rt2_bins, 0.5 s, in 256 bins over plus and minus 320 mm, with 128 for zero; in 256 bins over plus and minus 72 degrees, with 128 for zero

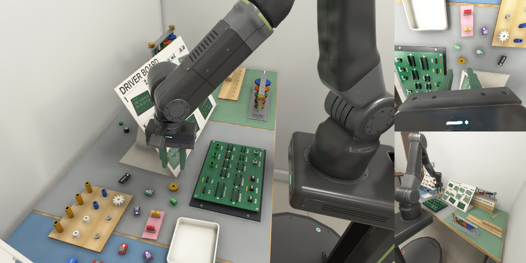R 480 163 901, 0 0 -100, 99 13 -1, 35. Camera 305 602 1372, 20 -76 -62, -97 -26 1

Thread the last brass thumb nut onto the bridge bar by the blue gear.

0 129 130 118 128 128 130 174
